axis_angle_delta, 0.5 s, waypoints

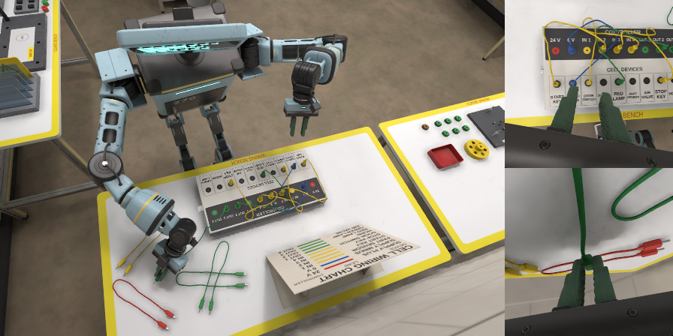R 701 -348 45, 33 -62 -72, 88 47 0, 12. L 474 266 282, 40 -15 -90, -35 -94 0, 28. Base. Camera 894 -157 1056, -40 24 -88, 41 91 7

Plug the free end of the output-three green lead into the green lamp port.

right position: -3.1 3.0 8.8; rotation: 0.13 0.25 0.96 30.9; gripper: 0.0
base: 0.0 0.0 0.0
